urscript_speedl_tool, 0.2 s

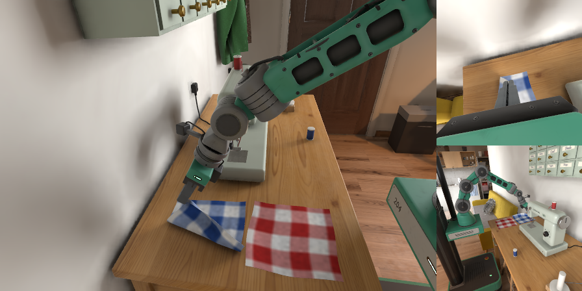R -116 439 474, -49 87 9, 19 1 98, 2. Camera 511, -3 52 85, 100 6 0

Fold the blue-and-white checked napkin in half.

speedl(in_tool([-0.019, 0.094, 0.058, -0.03, 0.02, 0.03]), a=5)
rq_move(255)
